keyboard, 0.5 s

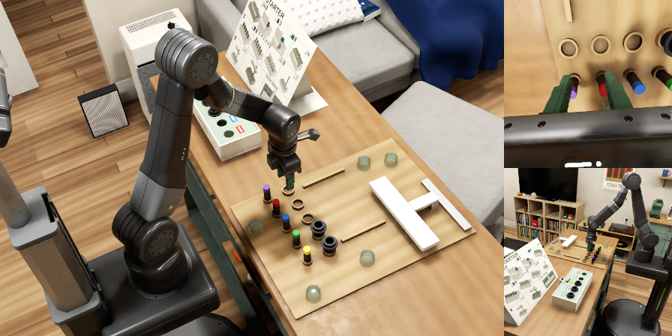R -17 1316 1108, -1 100 0, 42 1 -91, 44. Base. Camera 1432, -6 75 66, 100 8 0

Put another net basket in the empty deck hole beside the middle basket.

> d64 f10 s98
